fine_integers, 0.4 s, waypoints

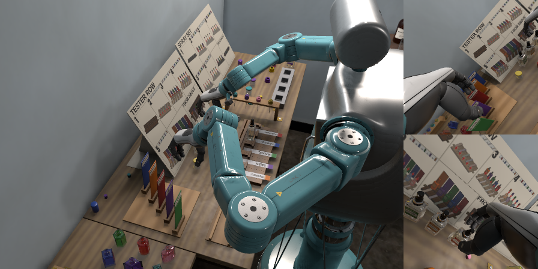R 540 -154 85, 0 0 -100, 100 -9 0, 42, tips 15 18 124, 24 76 125, 7 75 125. L 462 232 238, 0 0 -100, -99 17 0, 42, tips 15 -18 124, 24 -75 126, 6 -75 125. Base. Camera 148 934 1030, 27 -69 -67, -93 -36 0
53972,-15405,8456,-23192,-21179,-55,4186,1519,1838,12424,2369,7551,12525,654,7497,12531,46240,23177,23803,-20205,24023,5,4168,1516,-1849,12424,2367,-7513,12567,613,-7521,12525,0,0,0

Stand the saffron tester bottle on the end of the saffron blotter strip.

53914,-15297,6325,-23191,-21196,-90,4241,1530,1774,12445,2377,7494,12533,656,7477,12488,46254,23165,23808,-20201,24026,4,4174,1507,-1862,12424,2367,-7483,12561,609,-7526,12519,0,-2,0
